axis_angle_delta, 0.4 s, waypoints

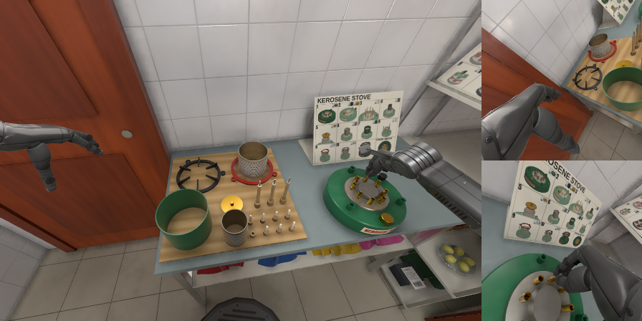R 545 -416 130, 10 -3 -99, 92 -37 10, 0, tips 16 41 124, 24 51 126, 7 53 126, -10 41 59, -22 40 53. L 332 416 313, 1 0 -100, -97 26 -1, 96, tips 15 12 123, 21 -106 124, 4 -106 125, -13 -107 122, -28 -104 102. Base. Head 5 45. Camera 72 7 631, 70 6 -71, 9 -100 0

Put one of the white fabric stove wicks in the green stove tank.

right position: 0.0 0.0 0.0; rotation: 0.88 0.48 0.03 0.5; gripper: 1.4; thumb: -0.1 -0.9 0.0; index: 0.2 1.4 0.1; middle: -0.1 0.9 -0.1; ring: 0.0 -0.1 0.4; little: 0.0 -0.1 0.5
left position: 0.0 0.0 0.0; thumb: 0.0 0.0 0.0; index: 0.0 0.0 0.0
base: 0.0 0.0 0.0
